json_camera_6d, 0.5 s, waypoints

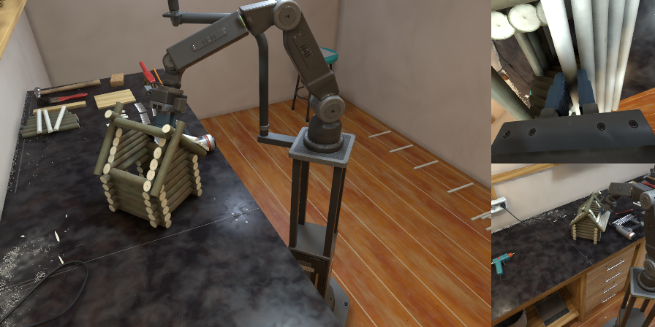R -231 -101 1040, -20 97 15, 43 -5 90, 15. Camera 701, -4 -83 -56
{"arm": {"position": [-0.231, -0.101, 1.040], "rotation": [-0.882, -0.241, 0.405, 0.429, -0.052, 0.902], "gripper": 0.015}}

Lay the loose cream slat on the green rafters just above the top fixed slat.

{"arm": {"position": [-0.232, -0.099, 1.040], "rotation": [-0.882, -0.242, 0.405, 0.429, -0.052, 0.902], "gripper": 0.040}}
